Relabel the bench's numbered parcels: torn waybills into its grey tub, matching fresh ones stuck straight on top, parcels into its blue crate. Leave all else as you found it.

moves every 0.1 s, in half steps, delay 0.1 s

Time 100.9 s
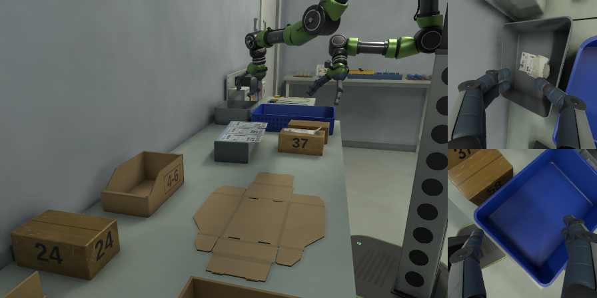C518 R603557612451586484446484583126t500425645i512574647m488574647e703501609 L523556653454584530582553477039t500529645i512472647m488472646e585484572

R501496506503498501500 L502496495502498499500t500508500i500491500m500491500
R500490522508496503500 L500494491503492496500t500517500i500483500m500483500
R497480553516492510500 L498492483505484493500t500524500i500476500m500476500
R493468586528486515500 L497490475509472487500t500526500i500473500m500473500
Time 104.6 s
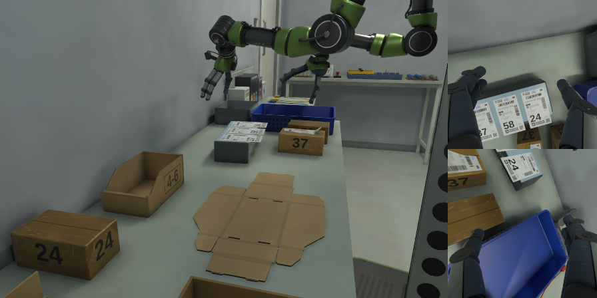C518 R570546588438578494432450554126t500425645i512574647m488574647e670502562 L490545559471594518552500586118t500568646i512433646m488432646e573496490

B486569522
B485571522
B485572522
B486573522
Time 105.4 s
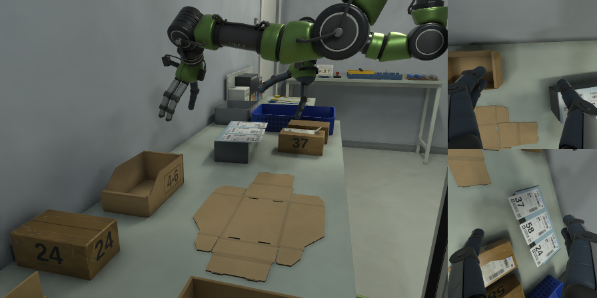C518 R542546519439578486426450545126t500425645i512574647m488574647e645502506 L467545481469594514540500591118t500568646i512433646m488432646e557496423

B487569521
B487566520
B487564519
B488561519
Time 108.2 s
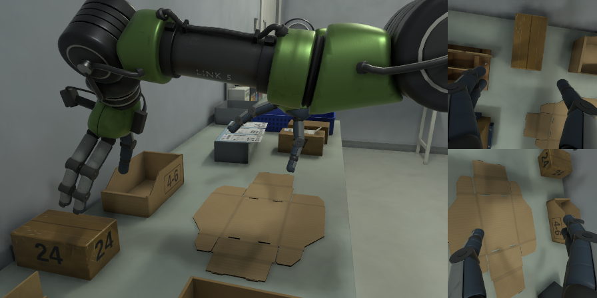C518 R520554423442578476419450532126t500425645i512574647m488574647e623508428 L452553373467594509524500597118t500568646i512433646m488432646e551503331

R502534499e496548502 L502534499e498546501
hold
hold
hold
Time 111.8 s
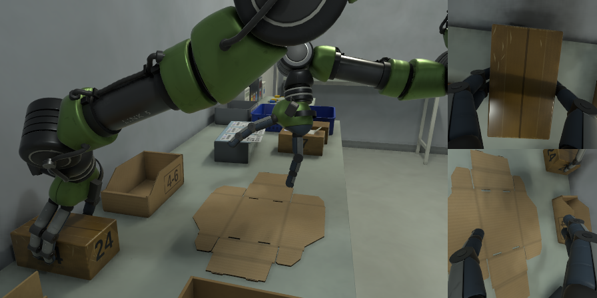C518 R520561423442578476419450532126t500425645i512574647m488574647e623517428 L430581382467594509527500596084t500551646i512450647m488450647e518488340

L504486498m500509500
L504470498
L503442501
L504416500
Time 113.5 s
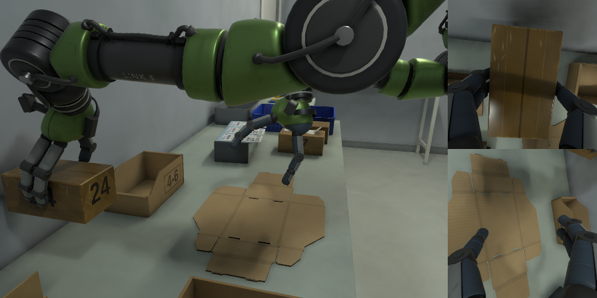C518 R519559421442578477420450533112t500435646i512564647m488564647e623517429 L432555381467594509527500596084t500551645i512450647m488450647e529499337

R484454441t500512500i500489500m500489500 L600494464500508500500
R490464452497508499500t500512500i500489500m500489500 L625492456500510500500
R495478471t500512500i500488500m500488500 L643492452500512500500
Rt500512500i500489500m500489500 L650490451500512500500
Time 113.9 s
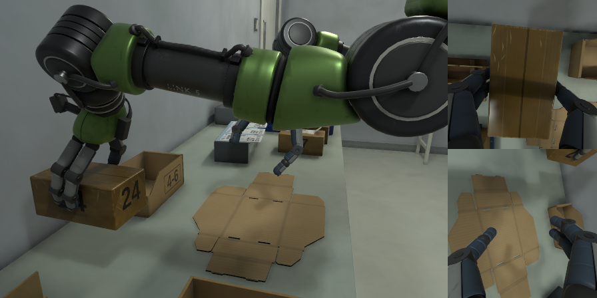C518 R516553412442579479421451537085t500449646i512551647m488551647e620517430 L449554375467594511532500595084t500551645i512450647m488450647e543507333

R501496497500500500500t500512500i500489500m500489500 L638490454500512500500
R502498499t500512500i500488500m500488500 L620492459499510498500
Rt500512500i500488500m500488500 L591494468499508498500
Rt500505500i500488500m500488500 L565496479
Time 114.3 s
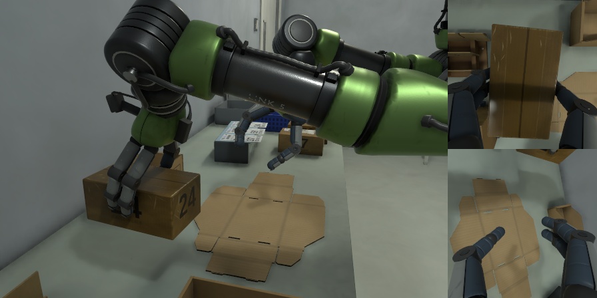C518 R516552411442579479421452538057t500464646i512538647m488538647e619517430 L471553368468594513538500593084t500551645i512450647m488450647e564515327

Rt500505500i500495500m500495500 L537498489
Rt500501500i500499500m500499500
Rt500507499i500496499m500496499
Rt500502500i500498500m500498500
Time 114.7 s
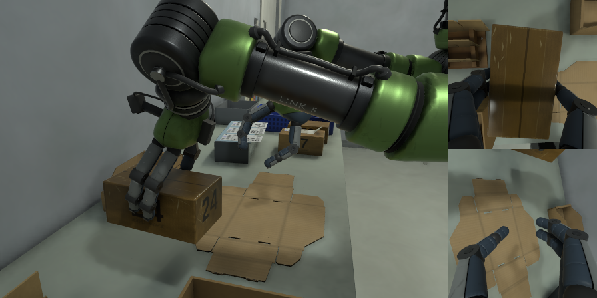C518 R516552411442579479421452538044t500469646i512531647m488531647e619517430 L477553366468594513539500592084t500551645i512450647m488450647e571517326

Rt500505499i500495499m500495499
Rt500499500i500499500m500499500
B500498500
Ri500501500m500501500 B499494501
B497488501
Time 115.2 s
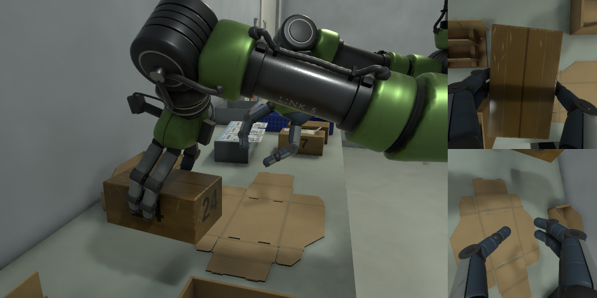C518 R516552411442579479421452538038t500472645i512527646m488527646e619517431 L478553366469594513539500592084t500551645i512450647m488450647e571517326

B494482502
B493475502
B491469503
B490463504
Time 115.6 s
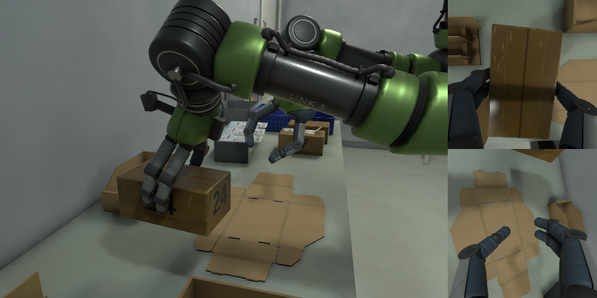C518 R520552418442579479421452537039t500471645i512528646m488528646e623517437 L482553372469594513539500592084t500551645i512450647m488450647e575517332

B488458505
B487453505
B486448505
B485444506
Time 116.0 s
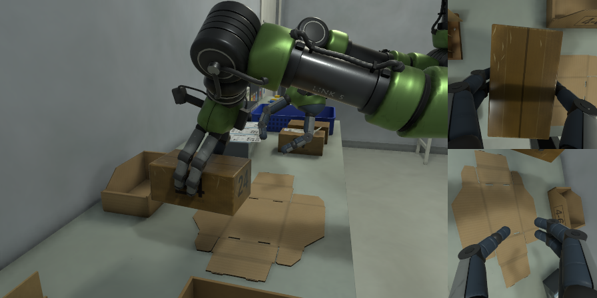C518 R529552433442579478420452536039t500471645i512528646m488528646e631517452 L491553387468594512537500593084t500551645i512450647m488450647e585517347

B484440506
B482436507
B482433507
B481431507
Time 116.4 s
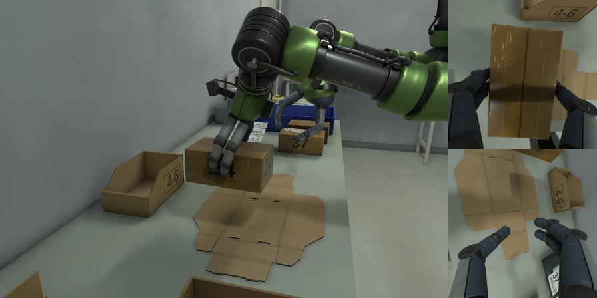C518 R541552455443579477420452534039t500471645i512528646m488528646e642517475 L504553408468594512536500593084t500551645i512450647m488450647e598517369

B481429507
B480428508
B480427508
B480427508
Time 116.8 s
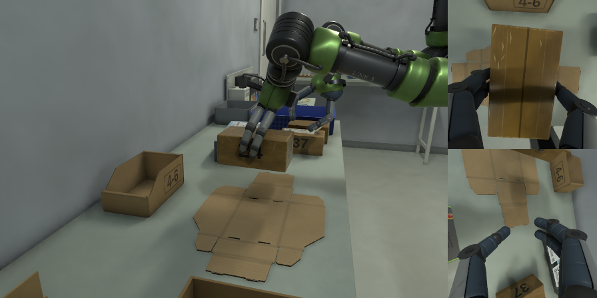C518 R554552480443579476419452533039t500471645i512528646m488528646e655517503 L519553433468594511534500594084t500551645i512450647m488450647e613517395

B480427508
B481428507
B481430507
B482432507
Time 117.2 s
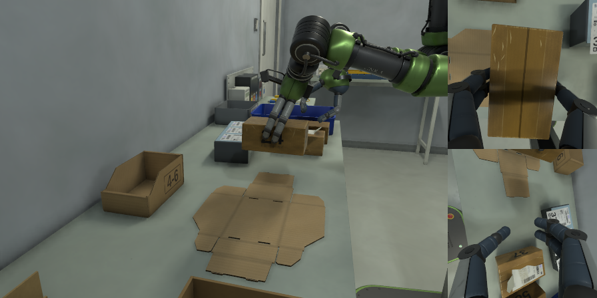C518 R568552507444579474418452531039t500471645i512528646m488528646e667517531 L533553459468594510531501595084t500551645i512450647m488450647e628516423

B482435507
B483438507
B484442506
B485445506
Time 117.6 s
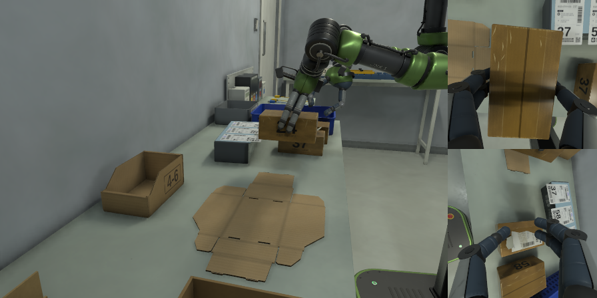C518 R579552530444579473418452529039t500471645i512528646m488528646e678517557 L545553481467594509529501596084t500551645i512450647m488450647e641516448

L501498497 B486450505
B487455505
B489461504
B491466504
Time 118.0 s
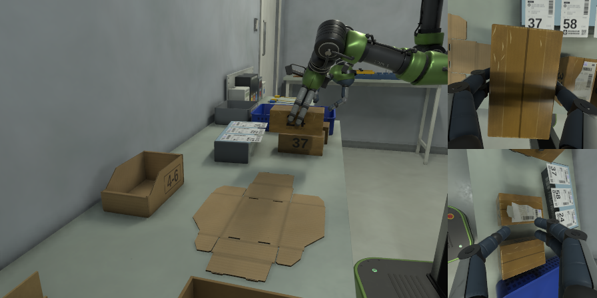C518 R587552548445579472417452528039t500471645i512528646m488528646e686517577 L554553499467594509528501596084t500551645i512450647m488450647e651516468

B493472503
B494478502
B495484501
B497490501
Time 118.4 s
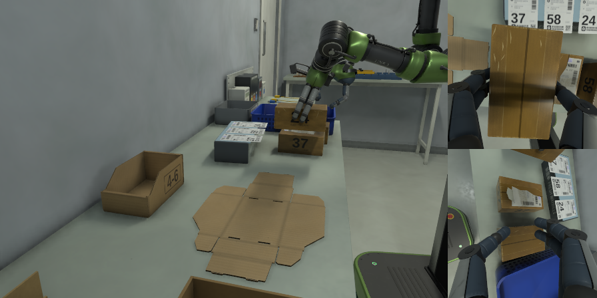C518 R591552558445579472417452528039t500471645i512528646m488528646e690517589 L558553509467594509527501596084t500551645i512450647m488450647e656516479

hold
hold
hold
hold
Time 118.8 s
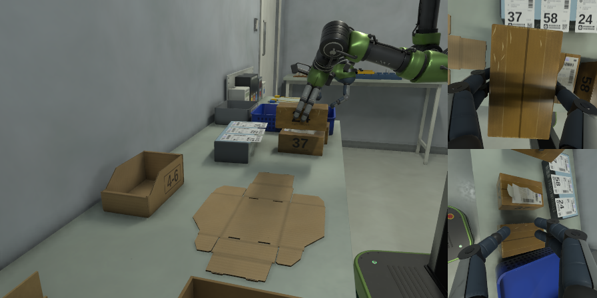C518 R592552559445579472417452527039t500471645i512528646m488528646e691517592 L559553510467594509527501596084t500551645i512450647m488450647e657516482

hold
hold
hold
hold
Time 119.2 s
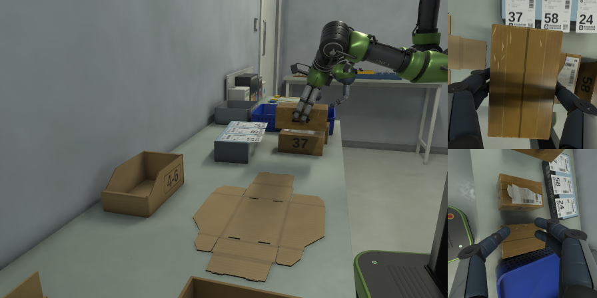C518 R592552559445579472417452527039t500471645i512528646m488528646e691517592 L559553509467594509527500596084t500551645i512450647m488450647e657516482

hold
L500512491
L499526480
L499550467
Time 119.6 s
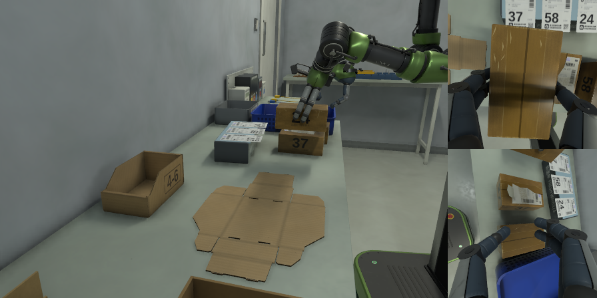C518 R592552559445579472417452527039t500471645i512528646m488528646e691517592 L559554509467594509527500596084t500551645i512450647m488450647e657516482

L497566457
L498582454
L495588458
L497586472
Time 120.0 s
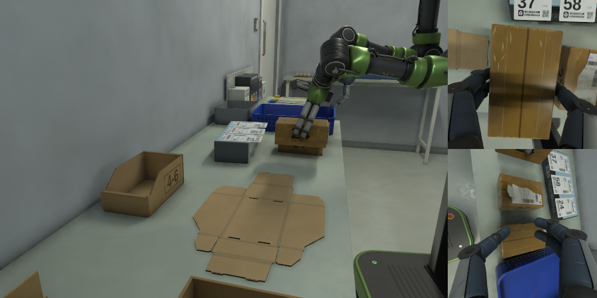C518 R592552559445579472417452527039t500471645i512528646m488528646e691517592 L558566502467594509527500596084t500551645i512450647m488450647e658517481

L500578487
L503560496
L504540500
L503522501
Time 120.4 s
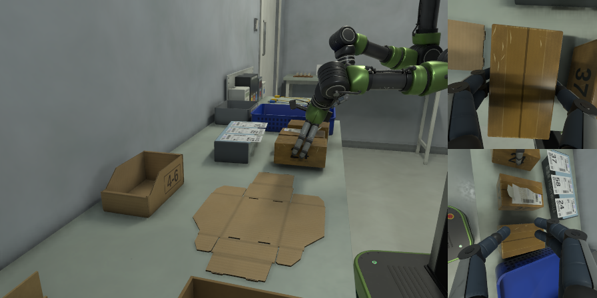C518 R592552559445579472417452527039t500471645i512528646m488528646e691517592 L557579499467594509527500596084t500551645i512450647m488450647e657516480

L503512501
hold
hold
hold
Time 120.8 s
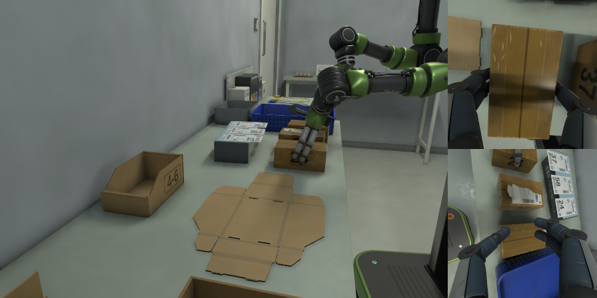C518 R592552559445579472417452527039t500471645i512528646m488528646e691517592 L557581499467594509527500596084t500551645i512450647m488450647e657516480

L503498501t500491500i500507500m500507500
L503498501503500501500t500497500i500502500m500502500
Lt500501500i500499500m500499500
L503494501t500502500i500498500m500498500
L502474499t500503500i500497500m500497500
L502450499t500504500i500496500m500496500
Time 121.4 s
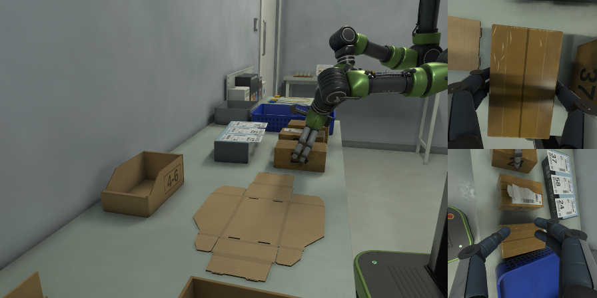C518 R592552559445579472417452527039t500471645i512528646m488528646e691517592 L558581500467594510527499596088t500553645i512448647m488448647e657516480

L502424499t500511500i500489500m500489500
L503410501t500518500i500483500m500483500
L503414501t500516500i500483500m500483500
L503428501t500511500
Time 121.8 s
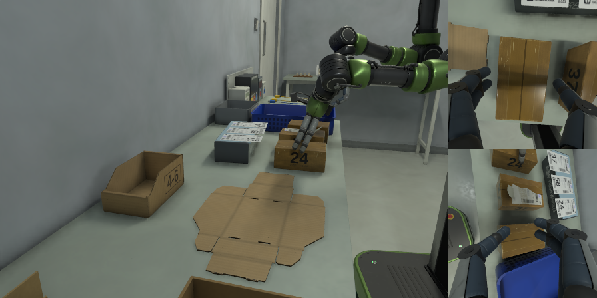C518 R592552559445579472417452527039t500471645i512528646m488528646e691517592 L558571499467594510527499596110t500565646i512437647m488437647e658517480

L502454499t500504500i500495500m500495500
hold
hold
hold
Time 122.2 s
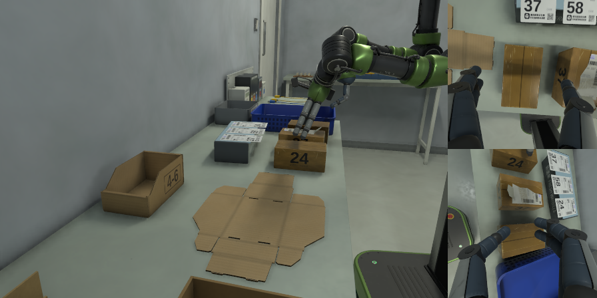C518 R592552559445579472417452527039t500471645i512528646m488528646e691517592 L558561499467594510527499596126t500575646i512426647m488426647e657517480

hold
R498502487499500498500 L508496503497508504500
R492506470498500496500 L515492508495518509500
R482512444496500493500 L525488514490530516500
R475516421496500488500 L532484520486542522500
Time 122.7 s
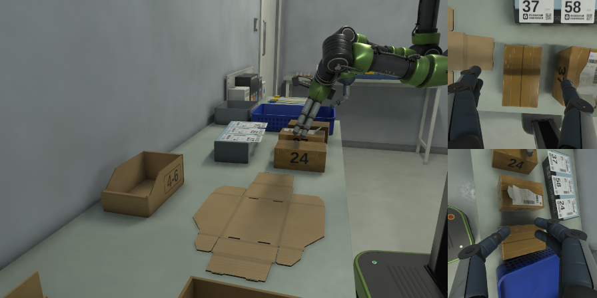C518 R591552557446579472416452528039t500471645i512528646m488528646e690517592 L558561500465593510531501595126t500575646i512426647m488426647e658517480

R470520408496500487500 L537480522486548525500
R468520404496500487500 L540480523486550525500
R474518419495500489500 L534482519488542521500
R482512440496500493500 L525486514491532518500
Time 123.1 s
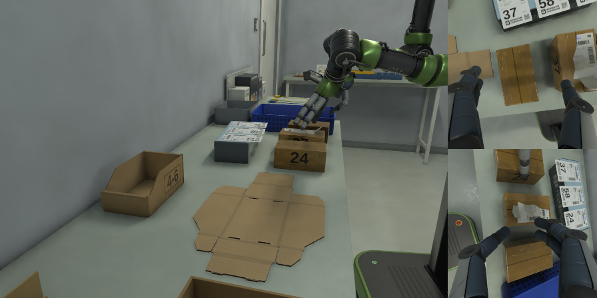C518 R586556543451582470413459529039t500471645i512528646m488528646e680517589 L564558503456589513553514584126t500575646i512426647m488426647e664517481

R490506467 L515492508
L509494505498508505500
hold
L503498501
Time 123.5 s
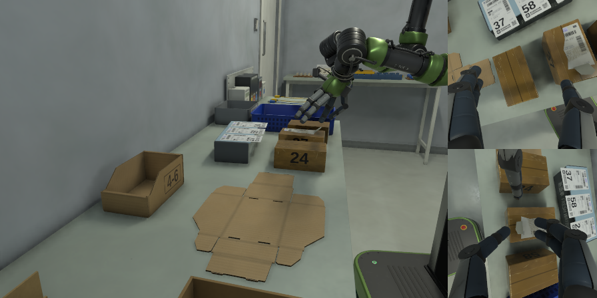C518 R583558535454583469412462529039t500471645i512528646m488528646e674517587 L567556505451586516563522575126t500575646i512426647m488426647e668517481

hold
hold
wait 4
R503516501t500504500i500496500m500496500 L502508517
R503534501 L502520530
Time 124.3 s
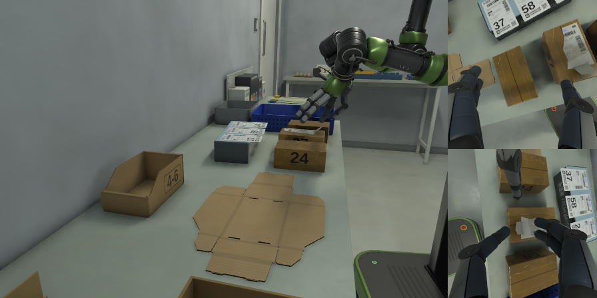C518 R583558535454583469412462529039t500471645i512528646m488528646e674517587 L567556505451586516563522575126t500575646i512426647m488426647e668517481

R503550501t500504500i500496500m500496500 L502534544
R503552501t500504500i500496500m500496500 L502544546
R501546502t500504500i500496500m500496500 L504546536
R499538503t500504500i500496500m500496500 L505548524
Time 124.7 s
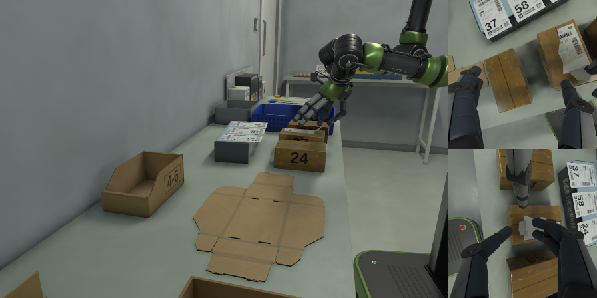C518 R583564535454583469412462529030t500476645i512523646m488523646e675517587 L566561511451586516563522575126t500575646i512426647m488426647e668517481

R493526504500500500500t500504500i500496500m500496500 L506546513
R487516504t500504500i500496500m500496500 L504544504
R481506507t500504500i500496500m500496500 L503530501
R479500508t500504500i500496500m500496500 L504520498
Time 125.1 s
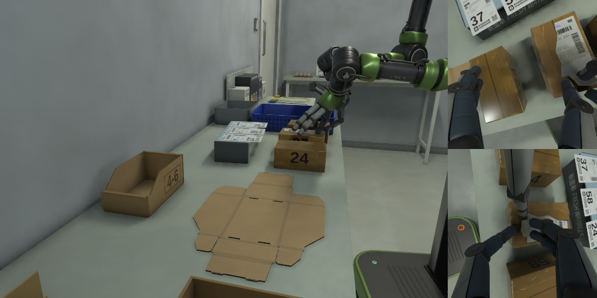C518 R582570536454583469412462529021t500481645i512519646m488519646e674517587 L567569514451586516563522575126t500575645i512426647m488426647e669517481

R479498508t500504500i500496500m500496500 L504514498496500500500
R483498506t500501500i500496500m500496500 L504514500
R488498504t500499500i500496500m500496500
Ri500496500m500496500 L504512500
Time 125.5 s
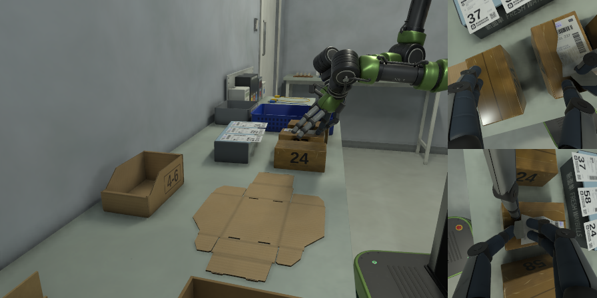C518 R579570537454583469412463529014t500483646i512514646m488514646e671516586 L567570514452586518563519575126t500576645i512426647m488426647e668517481

R498498501i500496500m500496500 Lt500498501
Ri500496500m500496500
Ri500496500m500496500
Ri500495500m500495500
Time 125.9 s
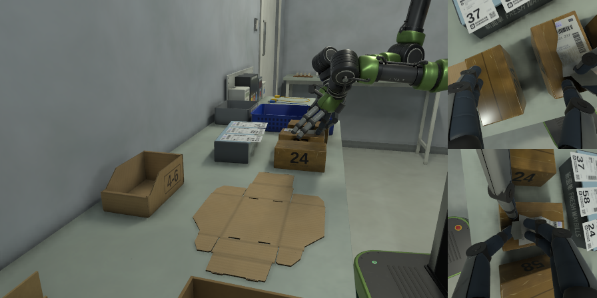C518 R578570537454583469412462529012t500480646i512510646m488510646e670516586 L567570514453586518563519575126t500576645i512426647m488426647e668517481

Ri500498500m500498500
R500496500t500509497i500496498m500496498 Lt500497501
R496482502t500518493i500490495m500490495
R491468504t500526487i500484491m500484491
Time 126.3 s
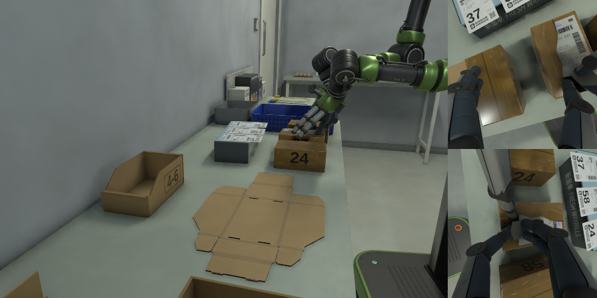C518 R578570537454583469412463529007t500481646i512506646m488506646e670516586 L567570514453586518563519575126t500576645i512426647m488426647e668517481

R479458508t500523487i500485491m500485491
R474456511t500521489i500485492m500483491 Lt500497502
R476450510i500483491
R479446508t500519490i500481490m500486492 Lt500496502
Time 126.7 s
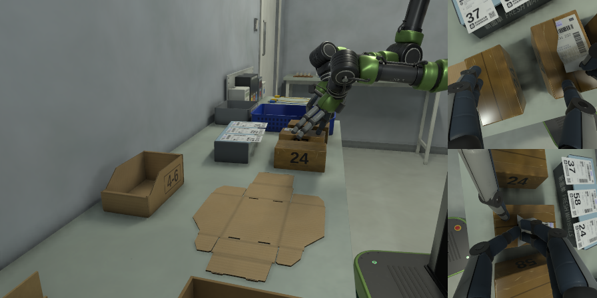C518 R575565538454583469412463529000t500490642i512503644m488501644e668516586 L567570514453586519564518575126t500577645i512426647m488426647e668517481

R478452509i500480489m500486492 Lt500495502
R472466511
R466476512502500504500
R464478513504500507500 Lt500495502
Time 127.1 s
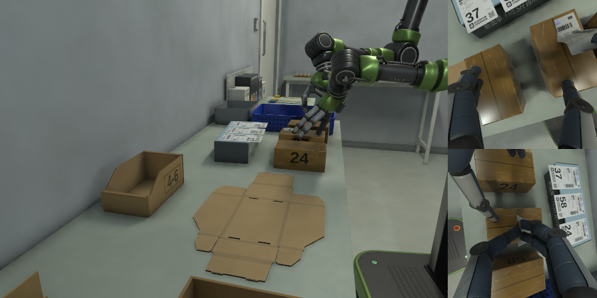C518 R571557539454583469412462529000t500490642i512502645m488501644e663515585 L567570514453586519564518575126t500576645i512426647m488426647e668517481

R469478513504500512500
R477470511504500513500 Lt500494502
R488466508505500515500
R498462501505500515500 L502506499
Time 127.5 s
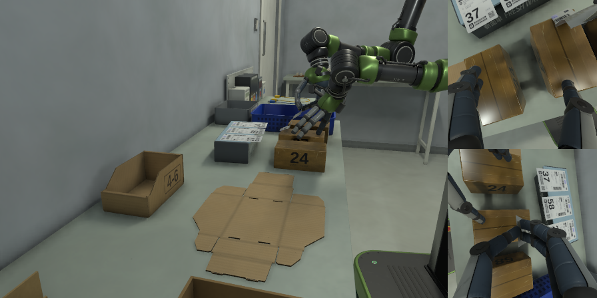C518 R565553541450581470414457529000t500490642i512502645m488501644e660514584 L567570514453586519564518575126t500576645i512426647m488426647e668517481

R505456497504500513500 L500482496
R509450496504500513500 L497452490
R513450496504500513500 L497424475t500495502
R516456497504500513500t500518491i500481489m500484491 L498414465t500502500
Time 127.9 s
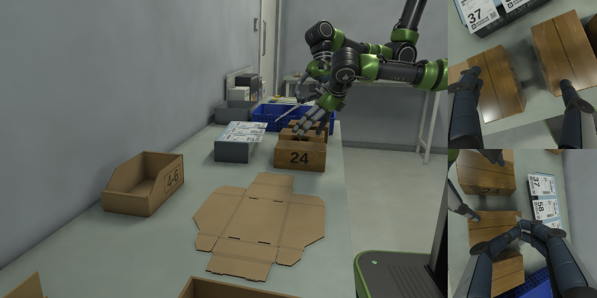C518 R565546542443578473418450527000t500490642i512502645m488501644e663515585 L567567514453586517563520575126t500572646i512426647m488426647e668517481

R514470497 L500438469t500504499
hold
R503496501501500502500
R500500500
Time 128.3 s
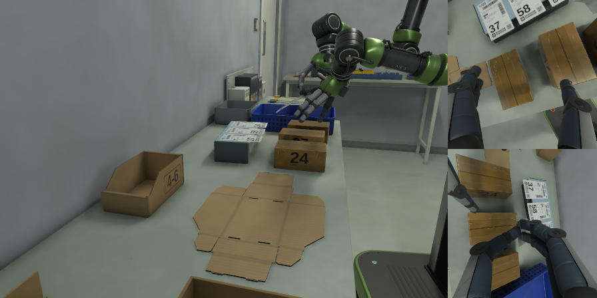C518 R567540541439575474421445526000t500490642i512502645m488501644e665515585 L566556509451586516563522574126t500574646i512426647m488426647e668517481

hold
L502498499
R499498507
R495500521500504500500i500481488
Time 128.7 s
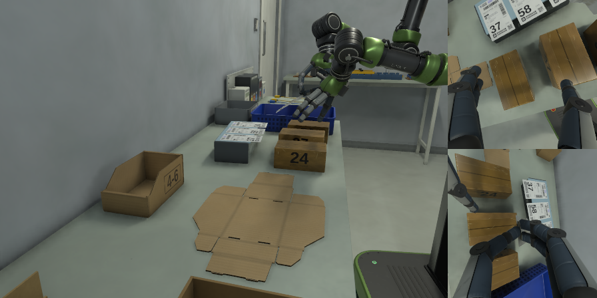C518 R566541541439575474421444526000t500490642i512502645m488501644e665515585 L566556509451586516563522574126t500575646i512426647m488426647e667517481

R484502544500512500500
R469506569500520500500
R455506598498526501500
R443508624498532501500
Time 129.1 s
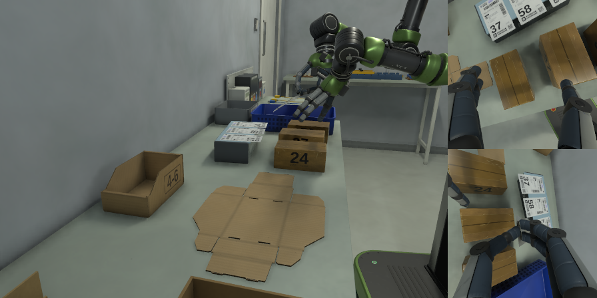C518 R564541547437575478423444530000t500490642i512502644m488501644e665515586 L566556509451586516563522574126t500575646i512426647m488426647e667517481

R435508644499538498500
R431506654499542498500
R430506657499542498500
R428506658500542500500
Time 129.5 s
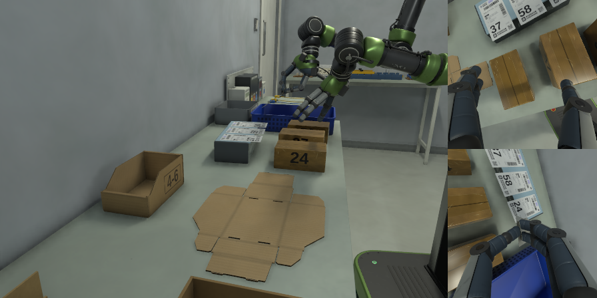C518 R553543569435575490430445546000t500490642i512502644m488501644e660514589 L566556509451586516563522574126t500575646i512426647m488426647e667517481

R428506658500542500500
R428506658500542500500
R428506658500542500500
R428506658500542500500
